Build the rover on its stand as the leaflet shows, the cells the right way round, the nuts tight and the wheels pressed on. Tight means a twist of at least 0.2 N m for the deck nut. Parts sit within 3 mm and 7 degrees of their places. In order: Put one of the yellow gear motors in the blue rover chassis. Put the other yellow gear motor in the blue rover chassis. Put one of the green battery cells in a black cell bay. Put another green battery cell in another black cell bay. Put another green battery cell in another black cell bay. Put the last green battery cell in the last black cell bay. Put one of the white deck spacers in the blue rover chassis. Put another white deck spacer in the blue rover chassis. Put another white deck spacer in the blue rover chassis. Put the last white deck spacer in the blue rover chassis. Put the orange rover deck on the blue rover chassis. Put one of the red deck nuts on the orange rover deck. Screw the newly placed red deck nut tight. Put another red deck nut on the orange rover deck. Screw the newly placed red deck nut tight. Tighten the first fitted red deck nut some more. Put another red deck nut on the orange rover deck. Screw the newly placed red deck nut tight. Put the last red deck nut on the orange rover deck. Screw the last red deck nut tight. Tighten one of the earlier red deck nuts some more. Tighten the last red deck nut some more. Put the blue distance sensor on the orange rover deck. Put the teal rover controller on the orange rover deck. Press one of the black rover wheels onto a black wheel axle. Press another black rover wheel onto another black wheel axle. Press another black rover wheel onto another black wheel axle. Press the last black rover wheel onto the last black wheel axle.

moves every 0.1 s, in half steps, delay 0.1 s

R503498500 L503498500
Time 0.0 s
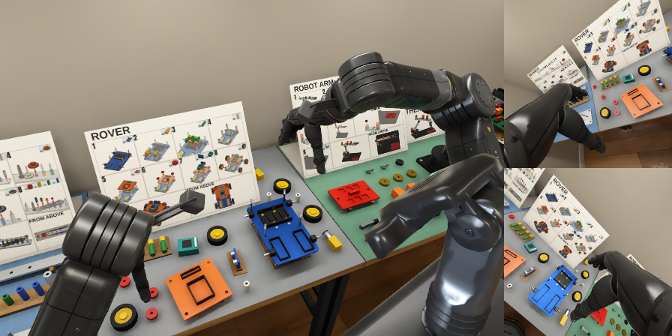C540 R524610392501600499444502583096t515488623i521606624m504606625r487607622l472604602e604588407 L450620332500600500557500418096t515512623i521394624m504394625r487393622l472396602e436627264

B501495497
B505483491
B509467482
B513455476
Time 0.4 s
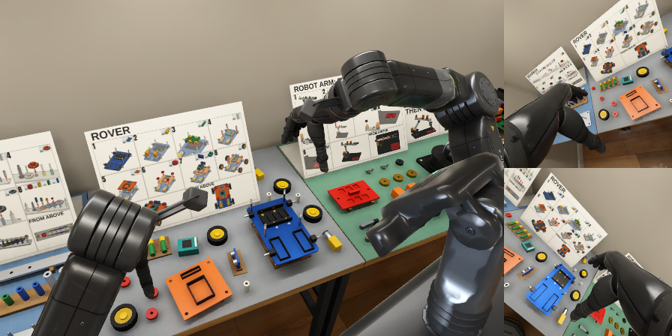C540 R526610393502600499444502583096t515488623i521606624m504606625r487607622l472604602e607588408 L451620334500600501556500417096t515512623i521394624m504394625r487393622l472396602e437627267

B514450473
B513454475
B509465481
B505483491
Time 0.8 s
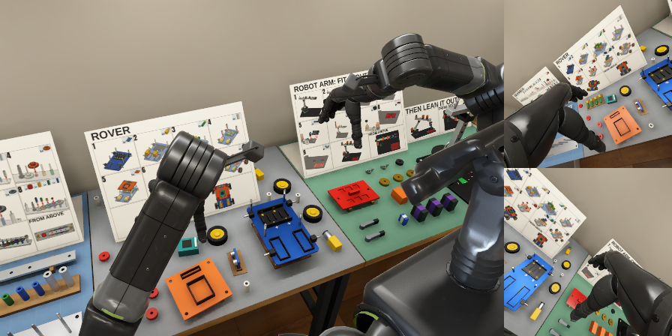C540 R550610415501600498451502587096t515488623i521606624m504606625r487607622l472604602e628589420 L471619362499600500549500413096t515512623i521394624m504394625r487393622l472396602e448627292

hold
hold
hold
hold
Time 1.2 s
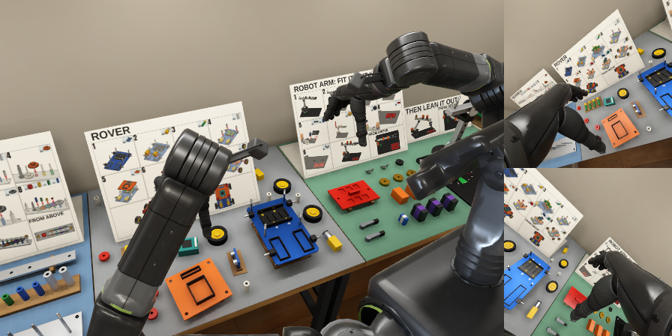C540 R550610414501600499452502587096t515488623i521606624m504606625r487607622l472604602e632588422 L471620362500600501549500413096t515512623i521394624m504394625r487393622l472396602e451627296

hold
hold
hold
hold
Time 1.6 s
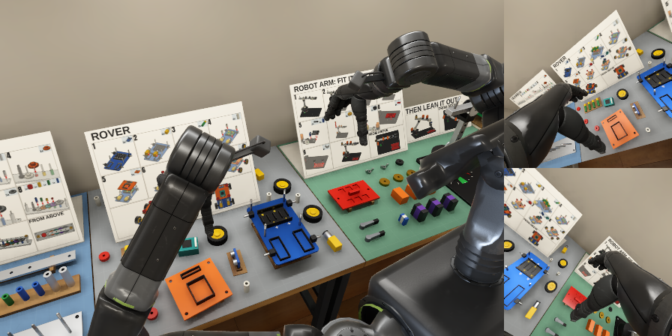C540 R552610416501600498452502588096t515488623i521606624m504606625r487607622l472604602e633588423 L472620363500600500549500413096t515512623i521394624m504394625r487393622l472396602e451627297

hold
hold
hold
Ri499500500m500496500
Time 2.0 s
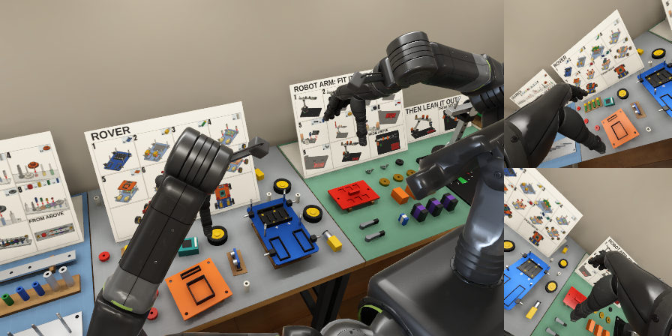C540 R551610416501600499452502588096t515488623i521606624m504606625r487607622l472604602e633588423 L472620363500600500549500413096t515512623i521394624m504394625r487393622l472396602e451627297

Ri498500500m500476497r500484501l500495502
Ri496500500m501449480r500456492l502471507
Ri495500500m502445456r502438465l506442491
Rm502465456r503451448l507441464
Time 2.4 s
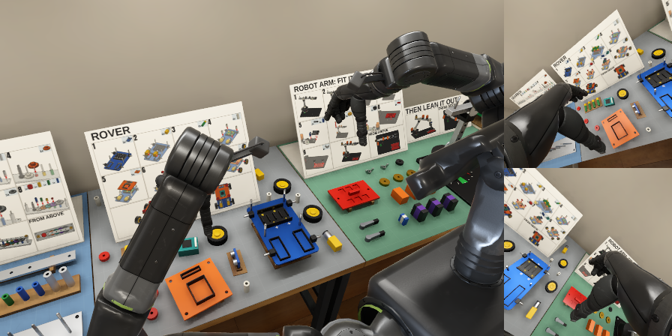C540 R551610416501600499452502588090t515488623i519606624m504580621r487588622l472595606e633588423 L472620363500600500549500413096t515512623i521394624m504394625r487393622l472396602e451627297

Rm501487472r503477457l505466455
Rr501496479l501493467
Rm500499495l500501486
Rt500501500i500498500r500501496l500500494
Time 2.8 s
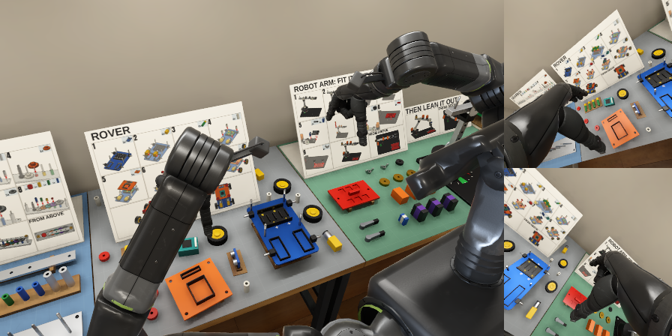C540 R551610416501600499452502588071t515488623i515604624m506544578r490539570l478540563e633588423 L472620363500600500549500413096t515512623i521394624m504394625r487393622l472396602e451627297

R502506497t500507501i500493501
R503518492t500512501i500488500e507496497
R503542488t500507502i500497501r500500499e512496496
R504562483500502500500t500514502i500492501m500500498r500500498l501500499
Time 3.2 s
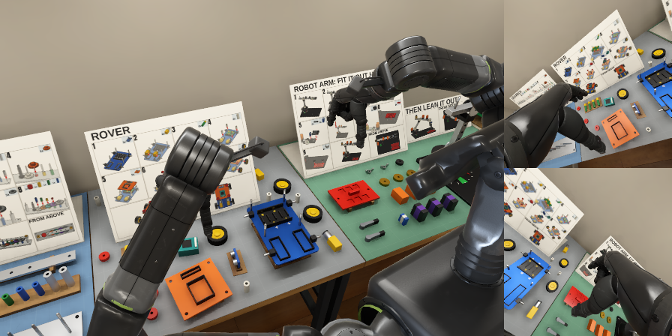C540 R551612415501600499452502588056t515497624i515592627m506544574r490540567l478539559e633588423 L472620363500600500549500413096t515512623i521394624m504394625r487393622l472396602e451627297

R504578479t500503500i500503499m500499500r500500499l501500500
R505582477499502502500t500501499e498522515
R506584475499502502500t500498499i500504498m500500501l500500501
R508580477t500501499i500499499
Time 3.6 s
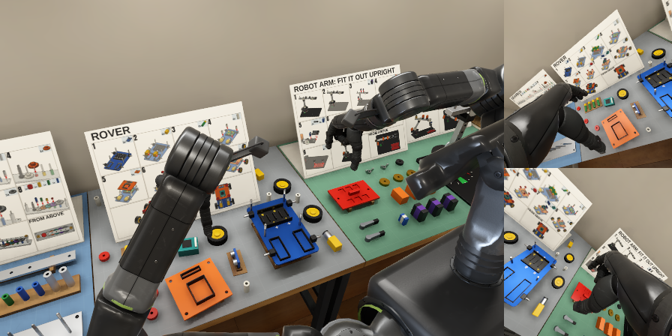C540 R551628411501600498453502588052t515501625i515594626m506543574r490540566l479539559e634591424 L472620363500600500549500413096t515512623i521394624m504394625r487393622l472396602e451627297

R508582477500502500500i500497500
R508584477t500513500i500487501m500500498r500500499l500500499
R504588474500502500500t499500500i500498500m501500500r500500501l501500500e476524511
R503592473500502500500m500500501l501500500
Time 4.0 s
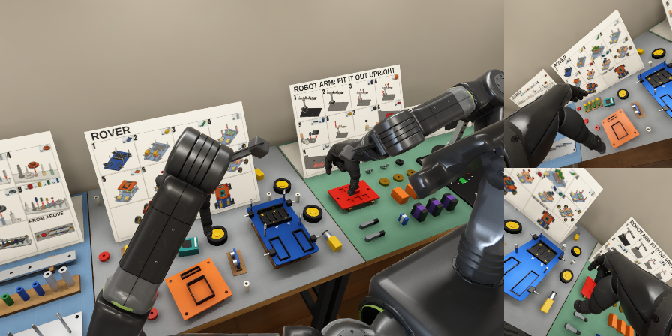C540 R552645406501600498454502589042t515508624i515586626m506544573r490540565l479539559e632596427 L472620363500600500549500413096t515512623i521394624m504394625r487393622l472396602e451626296

R503590473t500494500m500500501r500500501l500500501
R507590471500502500500
R507586474
R506578475500502500500e460532507
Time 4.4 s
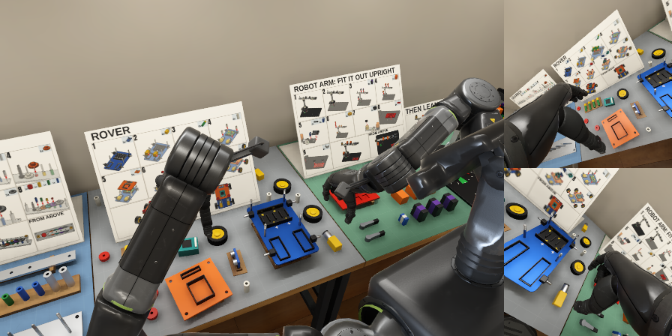C540 R553663401501600499455502589049t515503625i515590626m506544574r490540566l479539560e625602430 L472620363500600500549500413096t515512623i521394624m504394625r487393622l472396602e451626296

R503560481
R503538488500502500500
R503516492
R505506496
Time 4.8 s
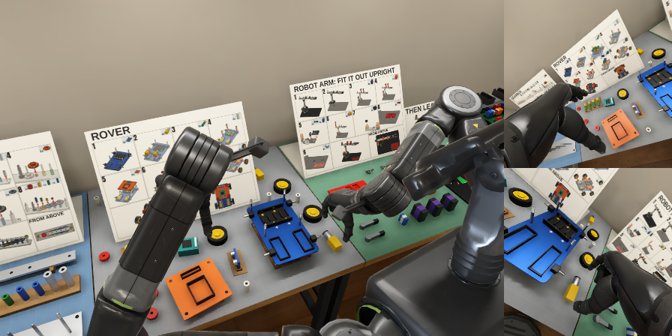C540 R553674398501600499456502590049t515503625i515590625m506544574r490540566l479539560e619608431 L472620363500600500549500413096t515512623i521394624m504394625r487393622l472396602e451627298

hold
hold
hold
hold
hold
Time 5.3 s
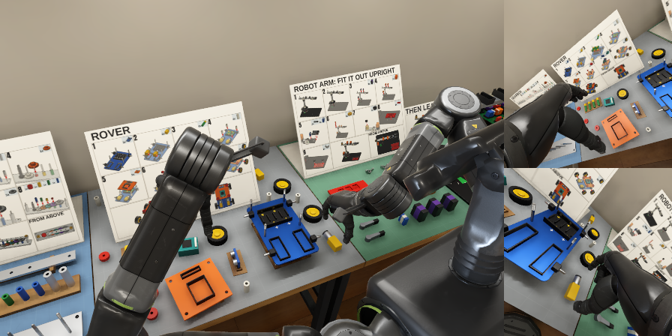C540 R553674398501600499456502590049t515503625i515590625m506544574r490540566l479539560e618608431 L472620363500600500549500413096t515512623i521394624m504394625r487393622l472396602e451627297

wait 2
R502506497
R500516493
R499528490502500501500
R498534492
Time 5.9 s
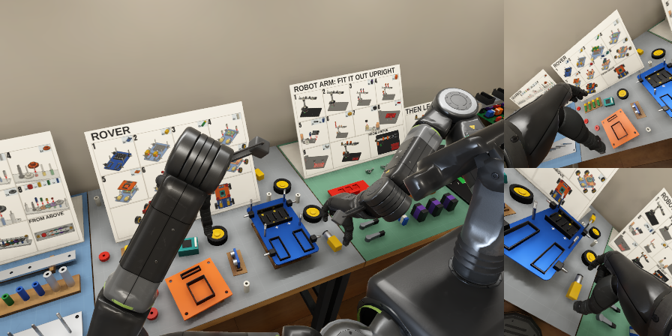C540 R553676397501600498456502590049t515503625i515590625m506544574r490540566l479539560e617609431 L472620363500600500549500413096t515512623i521394624m504394625r487393622l472396602e451627297

R500536496
R504530500
R503520502
R503512499
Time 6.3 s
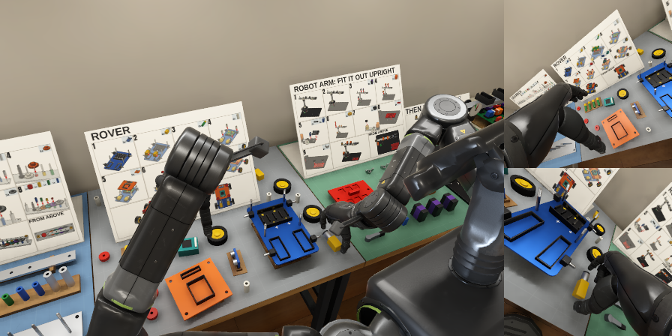C540 R552683397501600499456501590049t515503625i515590625m506544574r490540566l479539560e614614432 L472620363500600500549500413096t515512623i521394624m504394625r487393622l472396602e451627297

hold
R503500499
hold
hold
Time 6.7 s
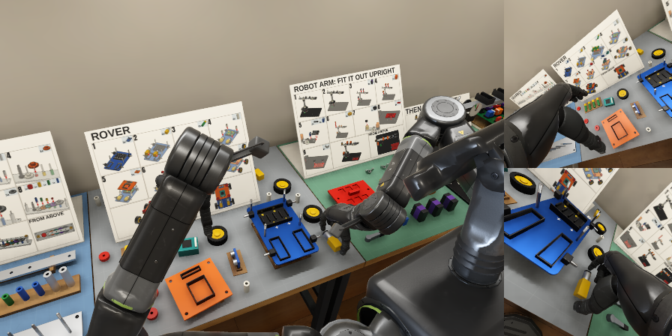C540 R552684397501600499456501590049t515503625i515590625m506544574r490540566l479539560e613615432 L472620363500600500549500413096t515512623i521394624m504394625r487393622l472396602e451627297

Rt500504500i500495500
hold
Rt500504500i500495500
Rt500504500i500495500
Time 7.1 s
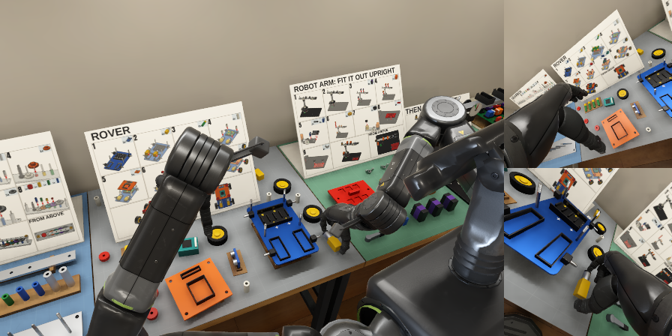C540 R552684397501600499456501590045t515505625i515586625m506544574r490540566l479539560e614615432 L472620363500600500549500413096t515512623i521394624m504394625r487393622l472396602e451627297

Rt500504500i500495500
Rt500504500i500495500
Rt500503500i500495500
Rt500502500i500497500l500500499
Rt500509499i500491499m500500498r500500498l500500498
Rt501516499i501485498m500500497r500500497l501500497
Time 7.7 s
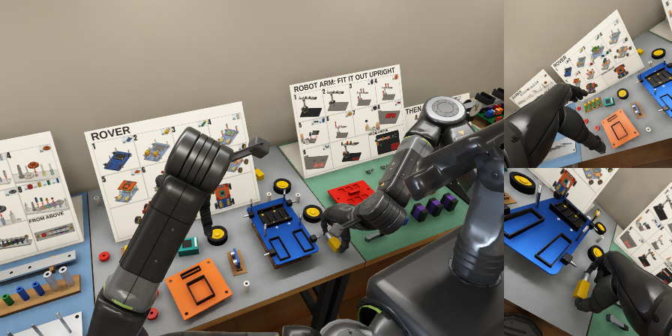C540 R552684397501600499456501590038t515509625i515581626m506544574r490540566l479539560e614615432 L472620363500600500549500413096t515512623i521394624m504394625r487393622l472396602e451627297

Rt501517499i502483498m500500497
Rt501519498i502481497m500500497r500500497l501501497
Rm500500497r500500497
Rm500500497l500500498
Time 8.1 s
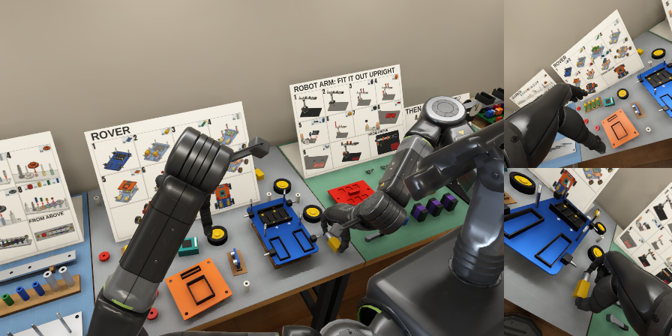C540 R552684397501600499456501590036t515511625i516580625m506544570r491540563l479540556e614615432 L472620363500600500549500413096t515512623i521394624m504394625r487393622l472396602e451627297

Rm500500497r500500497l500500498
hold
R501494498m500500497r499500497l500501498
R501488498499500502500
R501474498m500500497r500501498l500501498
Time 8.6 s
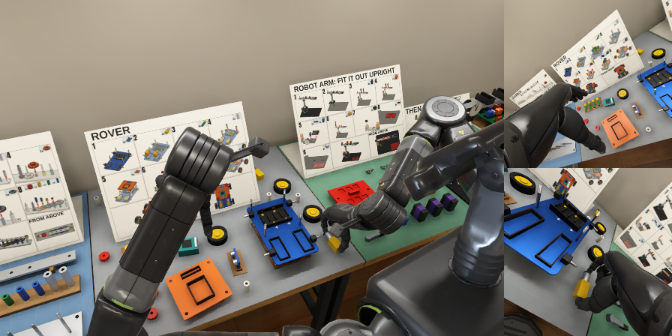C540 R552684397501600499456501590036t515511624i515580625m506544566r490540559l479540553e614615432 L472620363500600500549500413096t515512623i521394624m504394625r487393622l472396602e451627297

R504460498e512470493
R502444497
R499432494m500501498r499501499l500501499
R493430493
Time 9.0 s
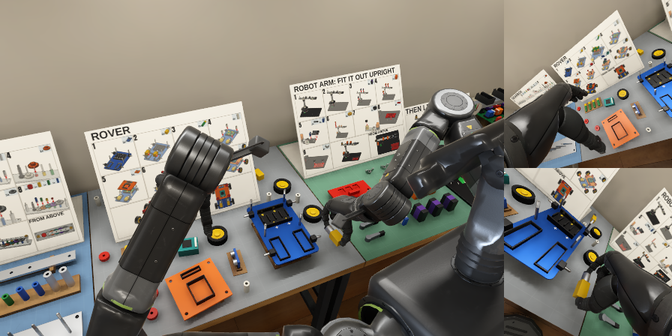C540 R552676396500600499456501590036t515511624i515580625m506544564r491541557l479541552e616610431 L472619363500600500549500413096t515512623i521394624m504394625r487393622l472396602e451626296

R484430492
R466442486498502499500r500501499
R449456479498506499500e448468474
R433476474500508500500 Le500502504
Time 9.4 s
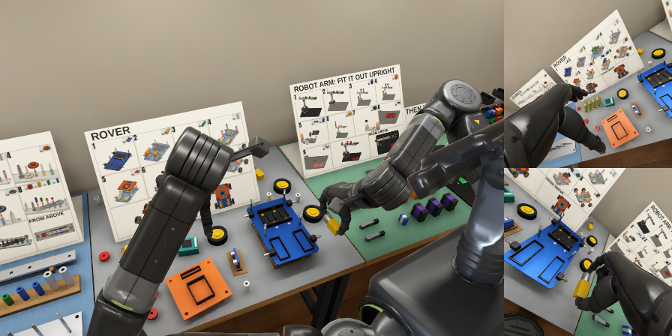C540 R547663394500600498457502590037t515511624i515580625m506545562r490542556l478542551e615603428 L472620363500600500549500413096t515512623i521394624m504394625r487393622l472396602e451626296

R428492475
R435504482502506501500
R454518490
R473524494
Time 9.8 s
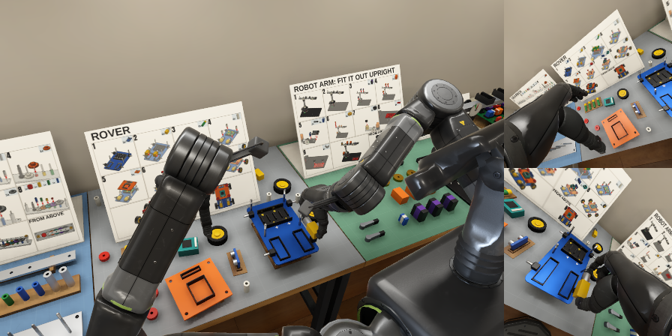C540 R535662390501600498461502592037t515511624i515580625m506545562r490542556l478542551e601600423 L472620363500600500549500413096t515512623i521394624m504394625r487393622l472396602e451627297

R486526496
R495520497
R501512498
hold
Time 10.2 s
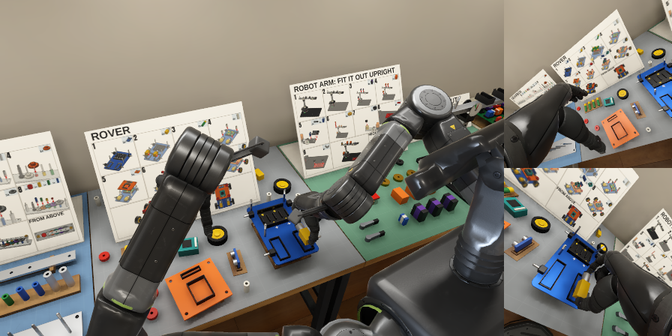C540 R531667389501600499462502592037t515511624i515580625m506545562r490542556l478542551e596603422 L472620363500600500549500413096t515512623i521394624m504394625r487393622l472396602e451627297

hold
R503498499
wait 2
R501500498499502502500
R502500497500502504500
R504504498500502507500
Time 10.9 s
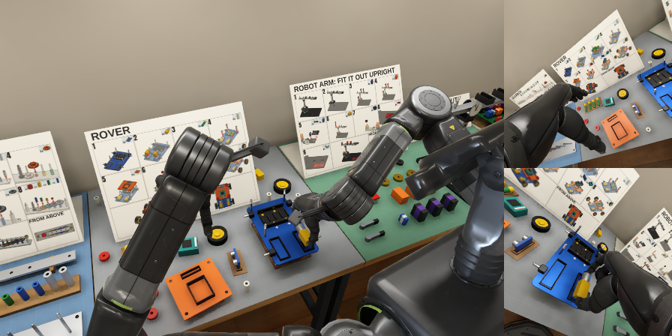C540 R531668389500600498462501593037t515511624i515580625m506545562r490542556l478542551e595603422 L472620363500600500549500413096t515512623i521394624m504394625r487393622l472396602e451627297

R507506497502502508500
R505508496
R505506496
R504506498
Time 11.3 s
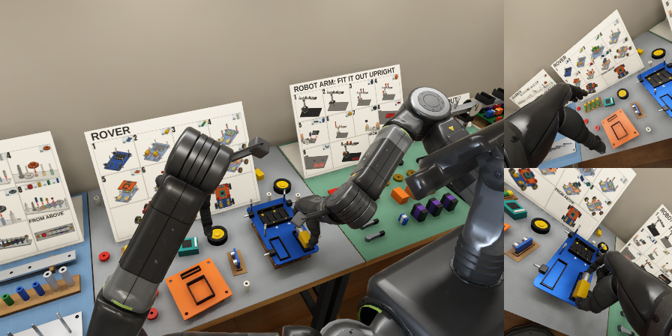C540 R531669389496600499463499593037t515511624i515580625m506545562r490542556l478542551e595604422 L472620363500600500549500413096t515512623i521394624m504394625r487393622l472396602e451627297

R503508499
R501510498
R501510498
R501508498
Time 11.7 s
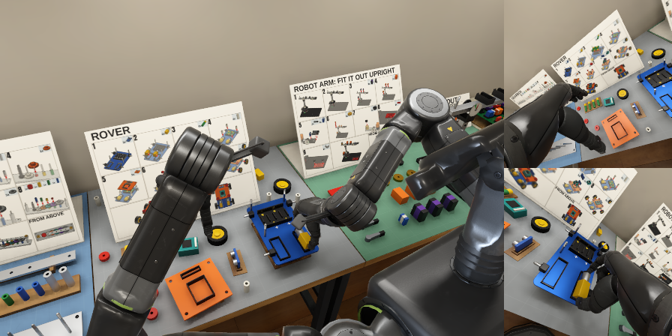C540 R531671389496600499463499593036t514511624i515580625m506545562r490542556l478542551e595605422 L472620363500600500549500413096t515512623i521394624m504394625r487393622l472396602e451627297

R501504498
hold
hold
R504500498t503520497i502481497r500501500
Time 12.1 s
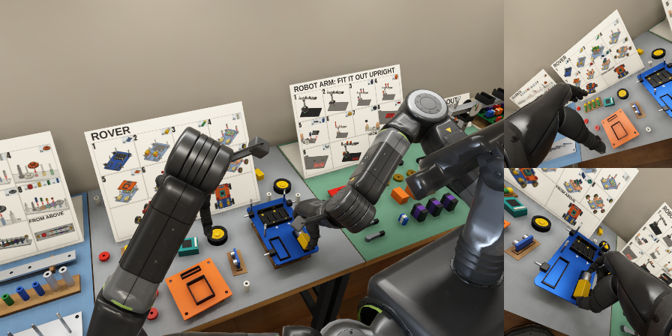C540 R531672389496600499463499593032t514514624i515577625m506545562r490542556l478542551e595606422 L472620363500600500549500413096t515512623i521394624m504394625r487393622l472396602e451627297

R504498498t503521497i502480496
R502494497t503524496i502476495
R501490498
R501486498
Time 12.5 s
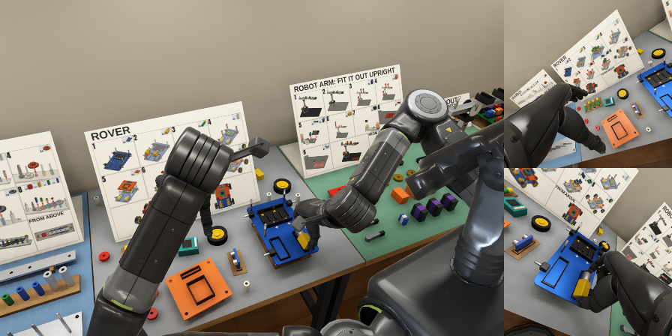C540 R531672389496600499463499593031t515515624i515577625m506545562r490543556l478542551e595606422 L472620363500600500549500413096t515512623i521394624m504394625r487393622l472396602e451627297

R503484499501500498500
R501488498506500490500
R499492497510500480500
R497496498513502473500
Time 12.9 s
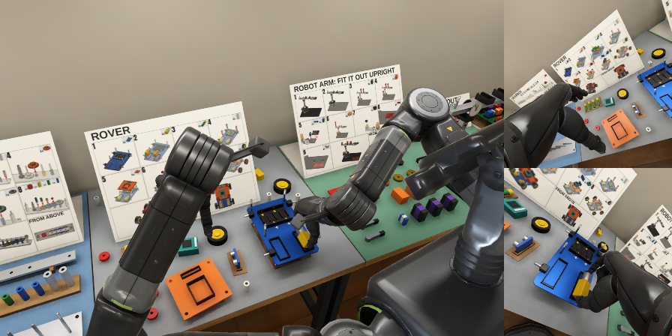C540 R531669389498600500463499593031t516514624i514576625m506545562r490543556l478542551e594604421 L472620363500600500549500413096t515512623i521394624m504394625r487393622l472396602e451627297

R495496497514502471500
R495498497514502471500
R495498497514502471500
R495500497514502471500
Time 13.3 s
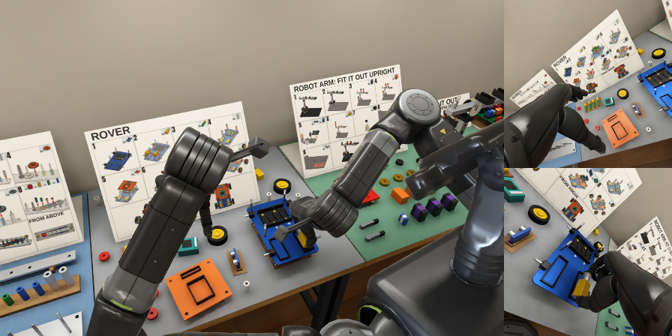C540 R530669388517598509464498593031t516514624i514576625m506545562r490543556l478542551e585602415 L472620363500600500549500413096t515512623i521394624m504394625r487393622l472396602e451627297

R498500496514500474500
R499502497510500480500t500524495
R501502498506500490500e481510488
R503504499
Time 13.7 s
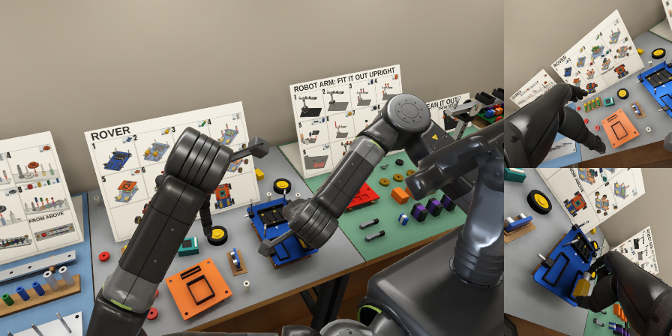C540 R530669388533593517464496593031t516514624i514576625m506545562r490543556l478542551e578601409 L472620363500600500549500413096t515512623i521394624m504394625r487393622l472396602e451627297

R503502499501500498500e494522506
hold
R503498499
hold
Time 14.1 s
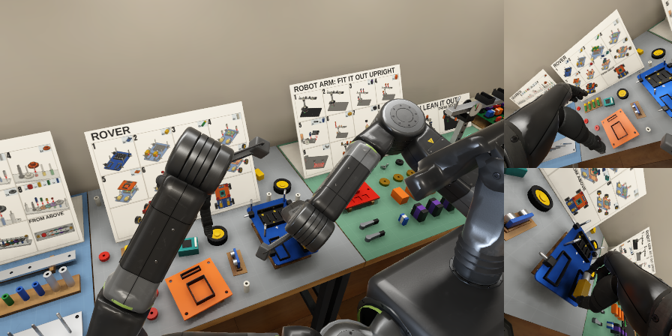C540 R530670388536591518464496593031t515514624i514577625m506545562r490543556l478542551e577605409 L472620363500600500549500413096t515512623i521394624m504394625r487393622l472396602e451627297

hold
hold
hold
R503498499499500502500
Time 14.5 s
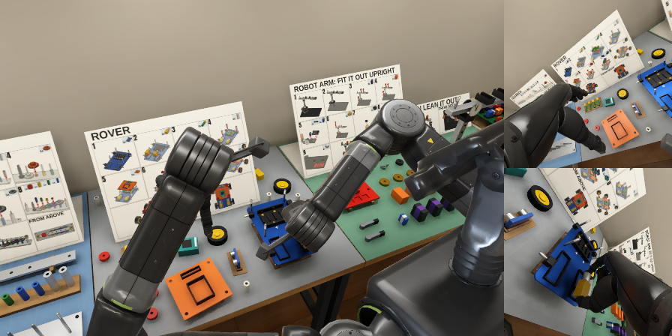C540 R530670388536591518464496593031t515514624i514577625m506545562r490543556l478542551e577605409 L472620363500600500549500413096t515512623i521394624m504394625r487393622l472396602e451627297

R503498499499498502500
R504498500498496503500
R506500502495496504500
hold
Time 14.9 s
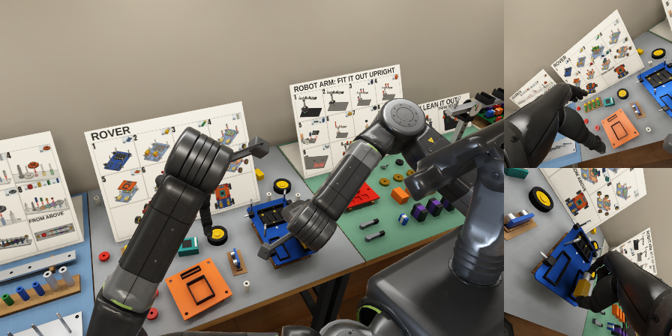C540 R530670388535592518463496593031t515514624i514577625m506545562r490543556l478542551e577605410 L472620363500600500549500413096t515512623i521394624m504394625r487393622l472396602e451627297

R503502499
hold
hold
Rt500523496i504476495
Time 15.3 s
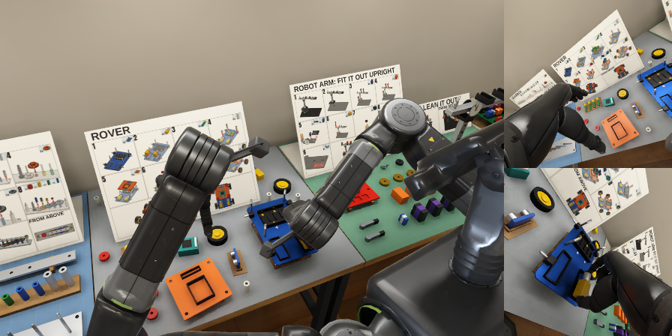C540 R530671388534593516462497593031t515514624i514577625m506545562r490543556l478542551e578605411 L472620363500600500549500413096t515512623i521394624m504394625r487393622l472396602e451627297

hold
hold
hold
hold
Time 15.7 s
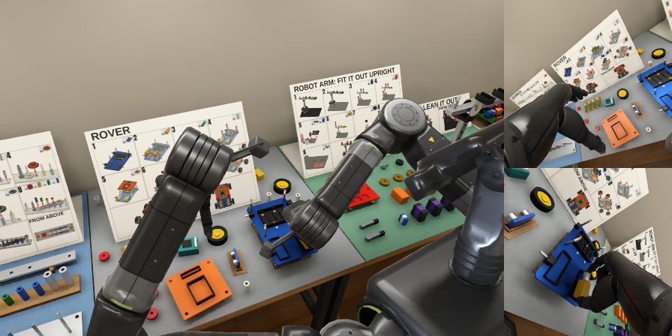C540 R530671388534593516462497593031t513514624i516576625m506545562r490543556l478542551e578605411 L472620363500600500549500413096t515512623i521394624m504394625r487393622l472396602e451627297

R503500499502498501500
hold
R503502499
R503504499t503524496
R502506501
